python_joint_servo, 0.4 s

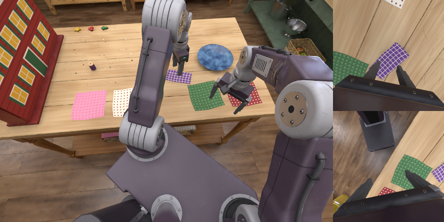R joints -36 36 89 0 55 36, 403 59 107, 0 0 -100, 0 100 0, 110. L joints 23 42 88 0 49 -52, 457 354 63, 0 0 -100, 50 87 0, 55. Torso joints 607. Camera -10 42 698, 34 28 -90, 64 -77 0
right.servo_j([-0.622, 0.630, 1.548, -0.001, 0.965, 0.623])
right.gripper.move(0.110)
left.servo_j([0.396, 0.735, 1.544, -0.002, 0.861, -0.916])
left.gripper.move(0.055)
torso.move(0.607)

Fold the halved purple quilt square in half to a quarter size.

left.servo_j([0.398, 0.785, 1.554, 0.000, 0.804, -0.255])
